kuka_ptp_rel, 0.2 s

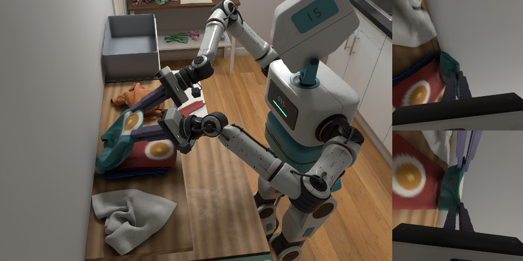R joints 139 17 -123 95 -113 52 5, 656 -53 1280, 91 7 -41, 42 -7 90, 8. L joints 101 38 -78 90 73 -46 127, 678 67 1278, 77 -51 -39, 41 -7 91, 9. Torso joints 399. Base. Camera 758 889 2006, -23 -71 -66, -95 31 0

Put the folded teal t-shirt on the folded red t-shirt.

R: PTP_REL {A1 0.25, A2 0.29, A3 -0.02, A4 2.67, A5 -1.56, A6 0.96, A7 2.64}
R: GRIP(7.5)
L: PTP_REL {A1 -0.19, A2 1.64, A3 -0.70, A4 3.15, A5 -1.44, A6 0.32, A7 2.34}
L: GRIP(7.9)
